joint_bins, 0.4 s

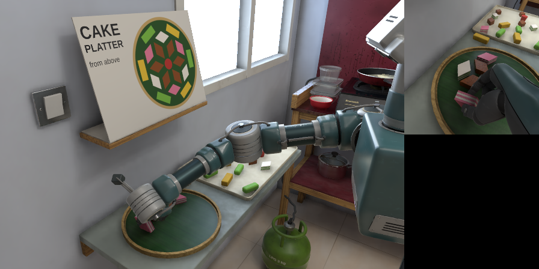R joints 79 -8 -99 52 -129 105 -12, 649 42 48, 46 -7 -88, -15 -99 0, 7, tips 15 31 124, 16 62 125, 6 45 65, -10 42 58, -22 41 52. Torso joints 632. Base. Camera 238 673 666, 31 -85 -42, -94 -34 1

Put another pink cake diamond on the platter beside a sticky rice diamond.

124 92 128 57 129 120 115 0 128 128 128 128 128 128 128 128 128 128 128 128 128 128 128 128 128 128 128
